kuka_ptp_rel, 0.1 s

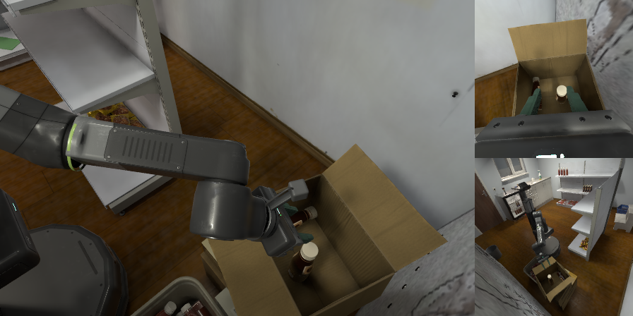R joints 43 54 48 26 40 -38, 643 -544 812, 65 -23 -73, -33 -94 0, 51. Torso joints 255. Camera 398 -643 1328, 40 46 -79, 75 -66 0

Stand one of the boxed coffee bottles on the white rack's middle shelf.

PTP_REL {A1 0.31, A2 2.12, A3 -0.70, A4 1.13, A5 -1.10, A6 -1.50}
GRIP(64.5)
